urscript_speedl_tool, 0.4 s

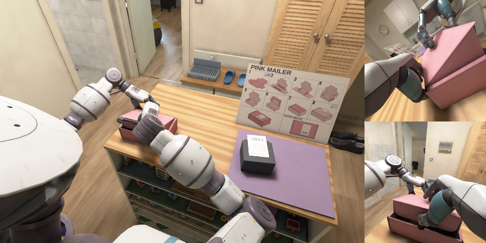R -188 640 699, -38 83 41, 33 -30 89, 56, tips 21 20 153, 30 96 154, 6 97 154. L -190 722 836, 32 94 -11, -88 34 33, 34, tips 21 -31 153, 30 -85 155, 6 -86 155. Base. Camera 1649, -2 68 73, 100 3 0

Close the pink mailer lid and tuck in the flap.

speedl(in_tool([-0.003, -0.022, 0.005, -0.05, 0.00, -0.04]), a=5) # right
rq_move(165) # right
set_thumb([0.000, 0.000, 0.000]) # right
set_index([0.000, 0.000, 0.000]) # right
set_middle([0.000, 0.000, 0.000]) # right
speedl(in_tool([0.000, 0.000, 0.000, 0.00, 0.00, 0.00]), a=5) # left
rq_move(183) # left
set_thumb([0.000, 0.000, 0.000]) # left
set_index([-0.002, 0.002, 0.000]) # left
set_middle([0.000, 0.000, 0.000]) # left
set_base([0.000, 0.000, 0.000])
